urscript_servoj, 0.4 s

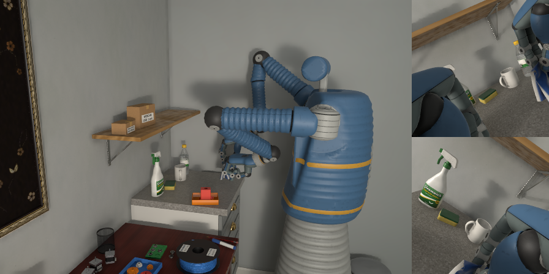R joints 134 16 -2 142 -4 59 -13, 553 -316 1030, 25 0 -97, 97 0 25, 0, tips 28 67 195, 37 91 199, 7 85 197, -22 85 194. L joints 94 3 52 134 15 99 -41, 472 -77 1002, 37 -19 -91, -91 12 -40, 0, tips 36 -69 129, 32 -76 198, 11 -70 120, -18 -65 107. Torso joints 409. Camera 128 1709 1637, 26 -94 -21, -96 -27 0
servoj([2.3329, 0.2826, -0.0310, 2.4715, -0.0767, 1.0373, -0.2350]) # right
rq_move(255) # right
set_thumb([0.028, 0.067, 0.195]) # right
set_index([0.037, 0.091, 0.199]) # right
set_middle([0.007, 0.085, 0.197]) # right
set_ring([-0.022, 0.085, 0.194]) # right
servoj([1.6348, 0.0610, 0.9045, 2.3366, 0.2541, 1.7335, -0.7154]) # left
rq_move(255) # left
set_thumb([0.036, -0.069, 0.129]) # left
set_index([0.032, -0.076, 0.198]) # left
set_middle([0.011, -0.070, 0.120]) # left
set_ring([-0.018, -0.065, 0.107]) # left
set_torso([0.409])

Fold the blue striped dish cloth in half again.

servoj([2.3203, 0.2857, -0.0306, 2.4580, -0.0884, 1.0331, -0.2356]) # right
set_thumb([0.030, 0.083, 0.189]) # right
set_index([0.036, 0.076, 0.194]) # right
set_middle([0.008, 0.083, 0.197]) # right
set_thumb([0.037, -0.070, 0.128]) # left
set_index([0.031, -0.077, 0.198]) # left
set_middle([0.010, -0.070, 0.119]) # left
set_ring([-0.019, -0.064, 0.107]) # left
